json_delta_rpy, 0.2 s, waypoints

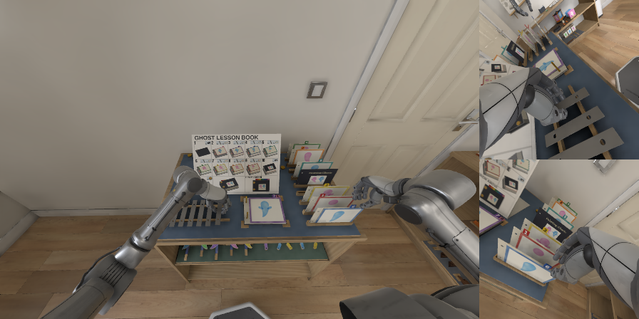R 373 -518 976, 0 1 -100, 98 -19 0, 18, tips 16 34 134, 25 67 136, 7 68 136, -11 69 131. L 531 -8 832, 0 0 -100, 18 98 0, 17, tips 16 -34 134, 25 -66 135, 7 -67 135, -11 -44 64. Base. Head -12 41. Camera 136 -19 1476, 73 -15 -66, -20 -98 0

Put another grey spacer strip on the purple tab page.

{"right": {"position": {"x": 0.0, "y": -0.1, "z": 0.0}, "thumb": {"thumb_x": -0.4, "thumb_y": -0.2, "thumb_z": 0.0}, "index": {"index_x": 0.0, "index_y": 0.2, "index_z": 0.0}, "middle": {"middle_x": 0.0, "middle_y": -0.4, "middle_z": 0.3}, "ring": {"ring_x": 0.0, "ring_y": 0.4, "ring_z": 0.0}}, "left": {"position": {"x": -1.0, "y": -5.4, "z": 17.2}, "grip": 0.02, "thumb": {"thumb_x": 0.7, "thumb_y": -9.0, "thumb_z": -2.2}, "index": {"index_x": -0.7, "index_y": 4.6, "index_z": -1.2}, "middle": {"middle_x": -0.5, "middle_y": 3.1, "middle_z": -1.6}, "ring": {"ring_x": 0.0, "ring_y": -0.9, "ring_z": -3.0}}}
